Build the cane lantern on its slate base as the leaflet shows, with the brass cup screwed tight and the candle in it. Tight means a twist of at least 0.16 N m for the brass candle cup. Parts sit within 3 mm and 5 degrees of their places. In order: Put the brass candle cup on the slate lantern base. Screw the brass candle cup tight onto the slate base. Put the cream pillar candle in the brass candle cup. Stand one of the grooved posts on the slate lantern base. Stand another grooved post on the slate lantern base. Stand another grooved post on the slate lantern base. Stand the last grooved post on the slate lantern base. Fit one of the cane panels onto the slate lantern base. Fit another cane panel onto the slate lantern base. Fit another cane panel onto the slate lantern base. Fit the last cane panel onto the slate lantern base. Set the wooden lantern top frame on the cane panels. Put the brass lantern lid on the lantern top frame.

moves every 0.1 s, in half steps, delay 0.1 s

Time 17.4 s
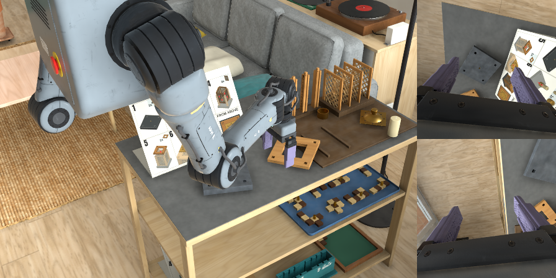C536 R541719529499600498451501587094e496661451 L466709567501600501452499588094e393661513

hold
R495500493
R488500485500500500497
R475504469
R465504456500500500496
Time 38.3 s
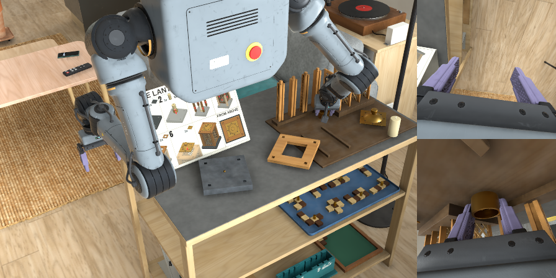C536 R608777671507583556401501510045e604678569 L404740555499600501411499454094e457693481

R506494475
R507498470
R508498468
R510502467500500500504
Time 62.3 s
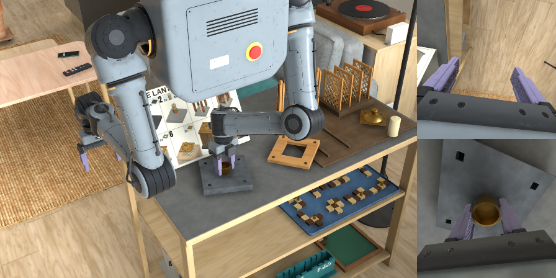C536 R502774583498600501580501560045e556688527 L404740555498600501411499454094e457693481

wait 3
R500498500500500500524
R500500500
hold
hold
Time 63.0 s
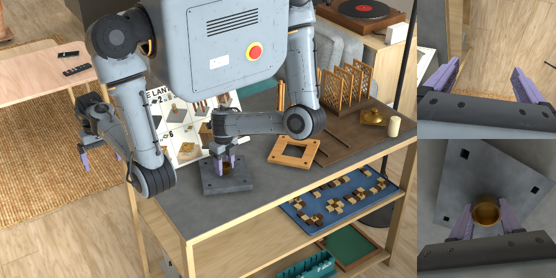C536 R502774583498600501575501567045e558689528 L404740555499600501411499454094e457693481

hold
hold
hold
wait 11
Re526506518
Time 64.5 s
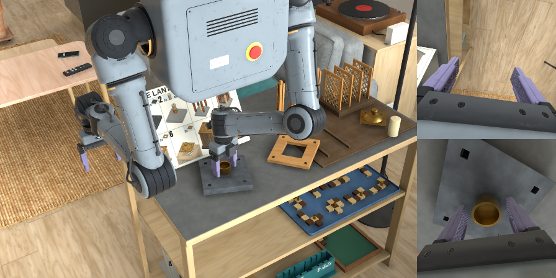C536 R502774583498600501574501567069e558689528 L404740555499600501411499454094e457693481

Re547508535
Re549508538
Re544504534
Re540502532
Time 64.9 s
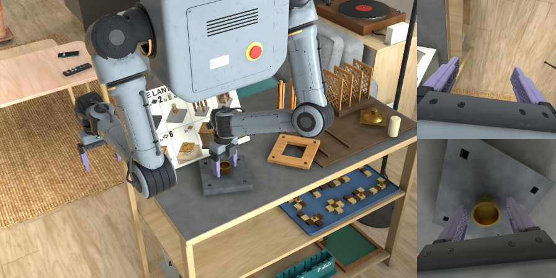C536 R502774583498600501574501567069e566690534 L404740555499600501411499454094e457693481

Re533502530
Re524500522
hold
hold
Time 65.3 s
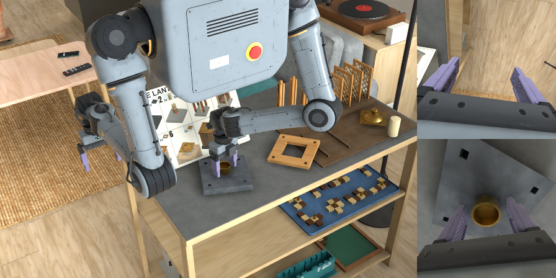C536 R502774583498600501574501567069e574691541 L404740555499600501411499454094e457693481

hold
hold
hold
R500500500500484500500
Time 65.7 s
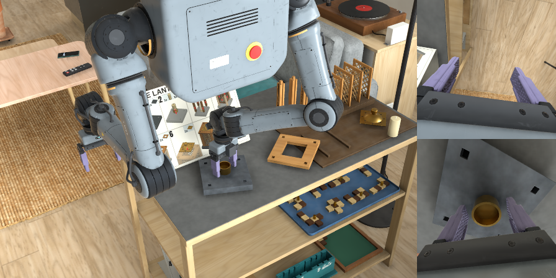C536 R502774583498600501574501567069e574691541 L404740555499600501411499454094e457693481

R500500500500460500500
R501500502500448500500
R498500501500446500500
R498500501500446500500
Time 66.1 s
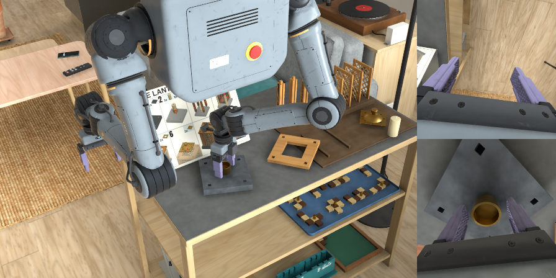C536 R502774583498600500551501586069e576691543 L404740555499600501411499454094e457693481

R500500500500446500500
R502500499500446500500
R500500500498446501500
R500500500498448501500
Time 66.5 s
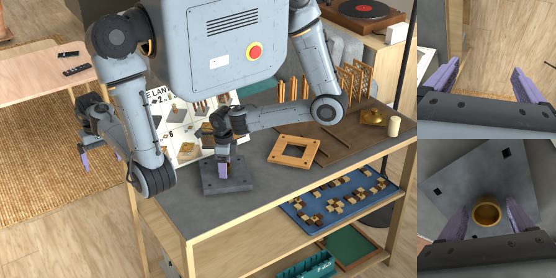C536 R502775583498600500511501599069e579691548 L404740555499600501411499454094e457693481

R499500498500448500500
R500500500500446500500
R500500500500446500500
R500500500500448500500
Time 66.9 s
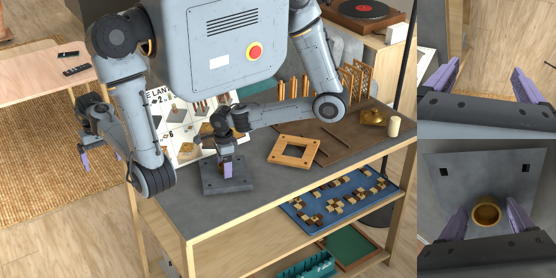C536 R502774583499600499470501595069e581690552 L404740555499600501411499454094e457693481

R500500500500446500500
R500500500500446500500
R500500500500448500500
R500500500500446500500
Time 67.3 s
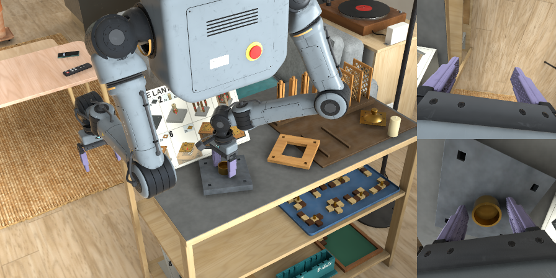C536 R502774583499600499434501575069e583690556 L404740555499600501411499454094e457693481

R498500501500446500500
R500500500499448498500
R501500502499448498500
R500500500498446501500
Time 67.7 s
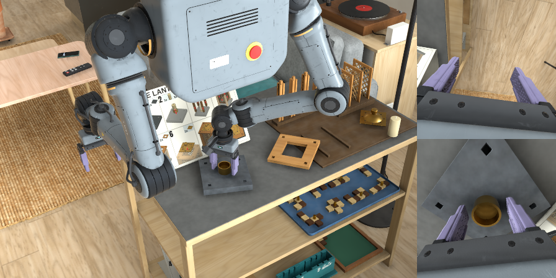C536 R503774583501600499409501542069e584691561 L404740555499600501411499454094e457693481

R500500500498446501500
R500500500500448500500
R500500500500448500500
R500500500500446500500
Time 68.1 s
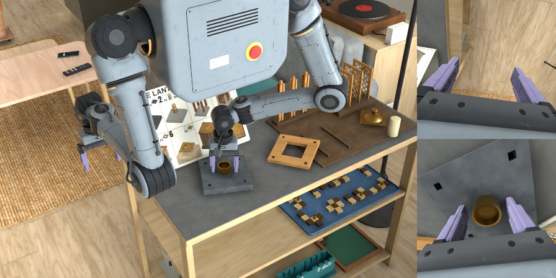C536 R503774584501600499400501501069e584691566 L404740555499600501411499454094e457693481

R499500498500446500500
R500500500500446500500
R500500500499446498500
R500500500499448498500
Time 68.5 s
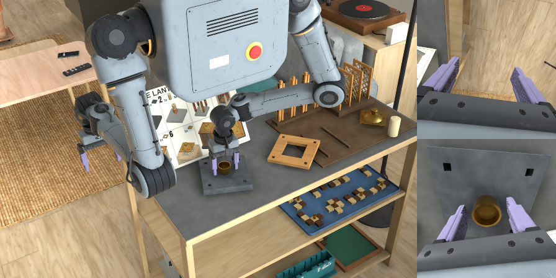C536 R503774584501600500408501460069e584690572 L404740555499600501411499454094e457692481

R498500501500448500500
R500500500500464500500
R500500500500486500500
hold
